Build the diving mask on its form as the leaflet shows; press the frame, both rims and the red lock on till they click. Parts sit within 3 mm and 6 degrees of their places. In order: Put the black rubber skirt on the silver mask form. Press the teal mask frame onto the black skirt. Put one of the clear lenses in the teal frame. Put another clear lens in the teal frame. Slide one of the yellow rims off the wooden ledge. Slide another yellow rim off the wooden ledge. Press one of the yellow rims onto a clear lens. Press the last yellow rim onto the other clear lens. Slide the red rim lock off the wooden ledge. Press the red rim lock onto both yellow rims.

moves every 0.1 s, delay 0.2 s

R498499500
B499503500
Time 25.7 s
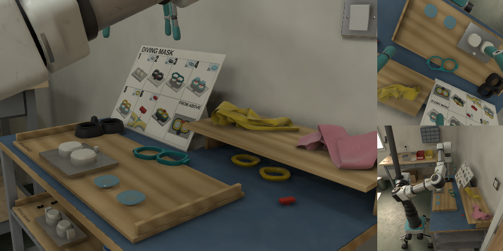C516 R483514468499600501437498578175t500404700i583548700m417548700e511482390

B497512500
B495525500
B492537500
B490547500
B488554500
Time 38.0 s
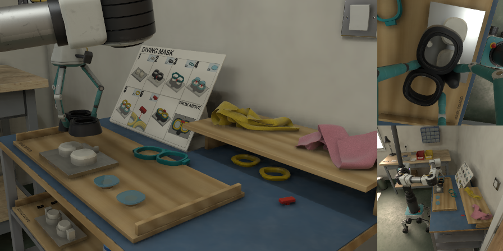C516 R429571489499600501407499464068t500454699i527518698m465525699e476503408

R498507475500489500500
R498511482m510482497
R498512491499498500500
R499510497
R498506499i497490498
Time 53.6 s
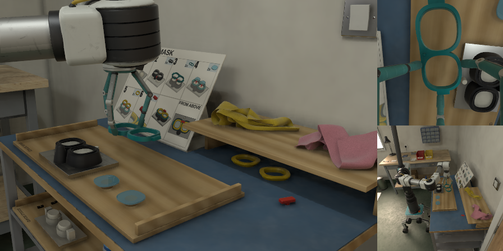C516 R459575491499600500404499474078t500457699i542524699m461523700e478510400

R460498497500508500500e498495508
R460499496499508500500
R460499496499507500500
R460500495500506501500
R462501495500505501500
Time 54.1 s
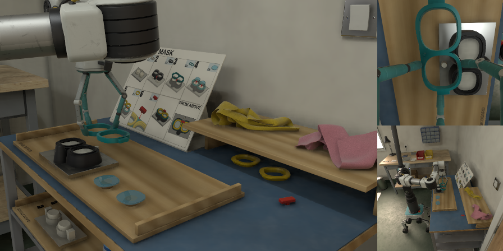C516 R443575490499600500401499485078t500457699i542525699m461523700e477508404

R466505495
R472508496
R482511498
R492510499
R497507500
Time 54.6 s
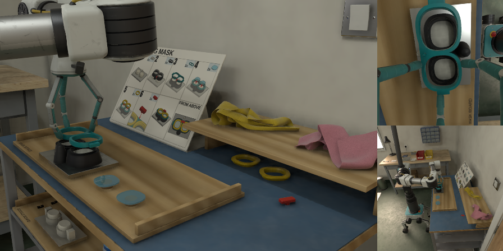C516 R428577488499600500400499491078t500457699i542525699m461523700e476509408

R499503500
hold
hold
R498500500
R498501501
R498502501
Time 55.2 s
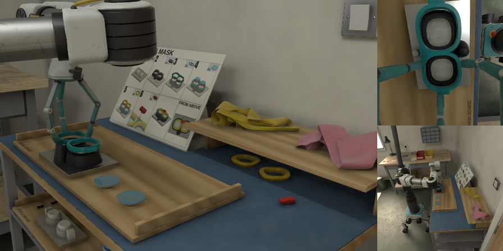C516 R428580488498600500400498491078t500457699i542524699m461523700e476510409

R498503502
R498503502
R498503501
R498502501
R498501500
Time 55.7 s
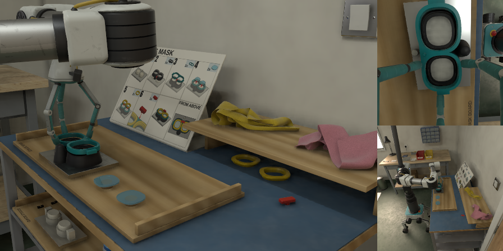C516 R427581488498600500400498491078t500457699i542524699m461523700e476511409

hold
R498500500
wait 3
R498501500500499499500t500510499i486490499
R498502501
R498503501
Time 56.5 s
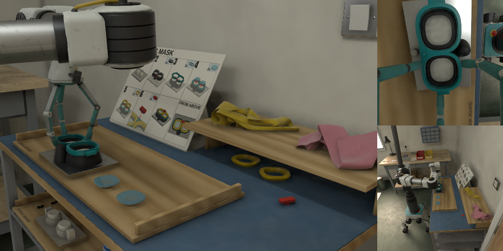C516 R427582488498600500400499491078t500457699i541525699m461523700e476512410

hold
R499501500
hold
hold
R499502500
hold
R499501500
hold
hold
R499502500
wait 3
R499503500
R499504500
R499505500
hold
hold
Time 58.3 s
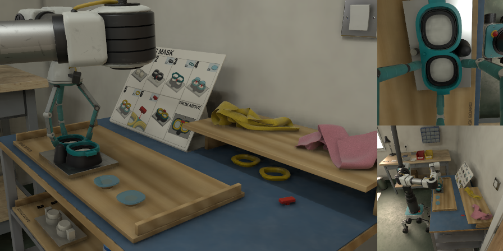C516 R427582488499600500401499490078t500457699i542525699m462523699e476512410

R499505500i486489498m513492498
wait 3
R499503500
R499502500
R499500500
R499499500
R499499501
R499498501
hold
hold
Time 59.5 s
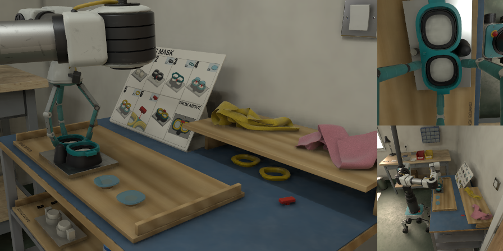C516 R427582488499600500400499490078t500457699i542524699m462522699e476512410

hold
R499497500
R499496500
hold
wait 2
R499500501
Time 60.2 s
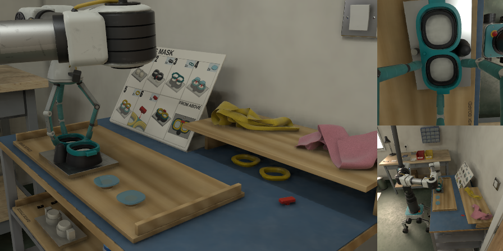C516 R427581488499600500400499490078t500457699i542524699m462522699e476512410

R499501501
R498502501
R498502500t500508499i489492499m509494499
Rt500503500i496497500m503498500
R499501500t500499500i501500500m499500500
Rt500499500i501501500m499501500
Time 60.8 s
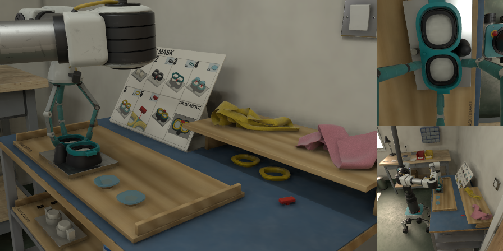C516 R427582488499600500400499490079t500456699i543524699m462523699e476512410

Rt500498500i501501500m498501500
Rt500498500i502501500m498501500
Rt500493500i505502500m495503500
Rt500492500i506503500m493504500
Ri504502500m494503500
Rt500497500i500501500
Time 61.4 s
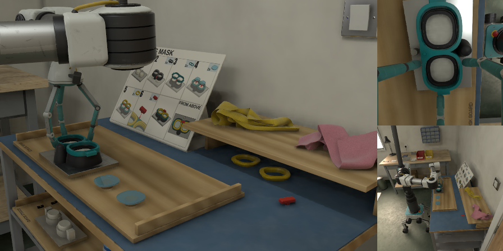C516 R427583488499600500401499490086t500452699i546526699m459524699e476512410

Ri497499500
hold
hold
R498494500
R498489500
R498481500
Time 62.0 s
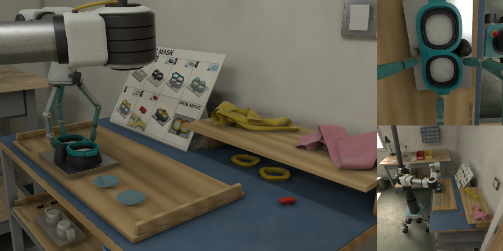C516 R427583488499600500401499490096t500446699i547527699m453527699e476512410

R500476498t500501500i499499500m501499500
R505475491
R511478482t500503500i498499500m502498500
R516485475500501500500t500503500i496498500m504498500
R520492470t500508500i490494500m510494500
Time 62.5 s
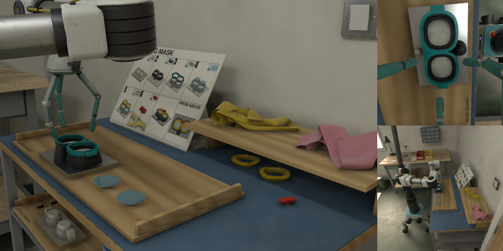C516 R428574487499600500401499490094t500447699i547527699m454527699e476508409

R520498468500502501500t500504500i496498500m504498500
R521500468t500504500i496498500m504498500e505501459
R521500468499502500500t500509499i491495499m509495499
R522500468t500505500i497498500m503498500
R521500469t500504500i495497500m505497500
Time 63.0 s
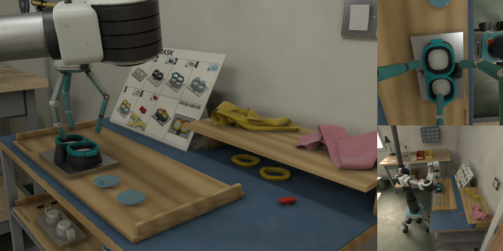C516 R437572474498600501400498492078t500454699i539523699m461523699e479508393

R521500469500501500500i501500501m499500501
R521500469500502500500m499500500
R521500468
R521500468m499501500
R521501468499501500500
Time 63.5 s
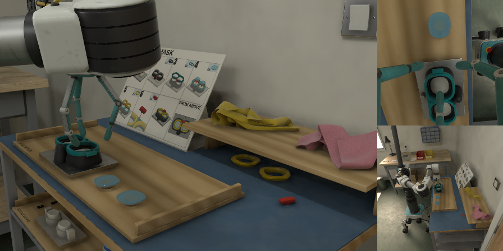C516 R447572460498600501400498494067t500459699i535520700m465520700e480509375

R521502469499502500500
R520505470e491504461
R517512474e491507464
R512521479e492511472
R507526488e494511482
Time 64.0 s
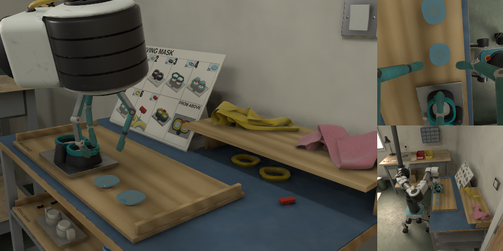C516 R457575445498600500400498496068t500459699i535520700m465520700e476512355

R502528495e497512490
R499522499500501499500
R498517500
hold
hold
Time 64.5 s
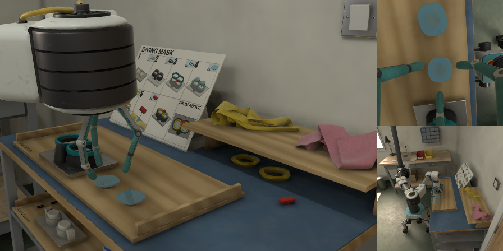C516 R459585442498600500400498497068t500459699i535520700m465520700e475516351

hold
hold
R499500500500499500500
R499501500
R500504500500499500500
R499505500500498500500
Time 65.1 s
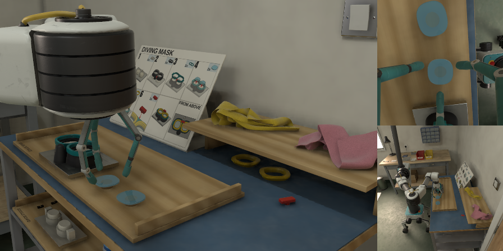C516 R459587442498600500400498497068t500459699i535520700m465520700e475516351

R499506500
R499506500500498500500
R499505499
R499504499500499500500
hold
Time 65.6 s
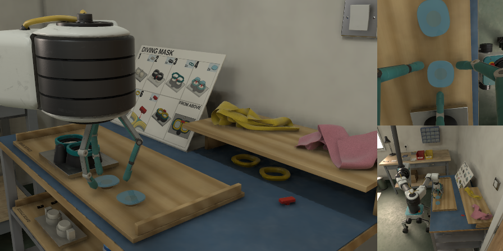C516 R460589442498600500400498494068t500459699i535520700m465520700e475518351

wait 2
Rt500502500i497499500m502499500
Rt500508500i492496500m507496500
Rt500512500i489494500m510494500
Rt500501500i498499499m501499499
Rt500504499i494496498m506497498
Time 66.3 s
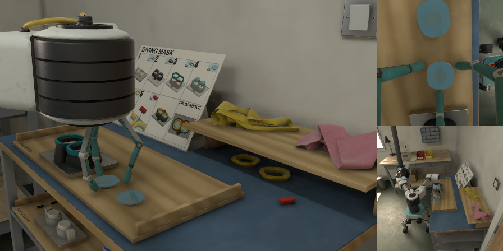C516 R460590442498600500400498493063t500462699i532519700m467519700e475518350

Ri493496498m507496498
Rt500505499
hold
hold
hold
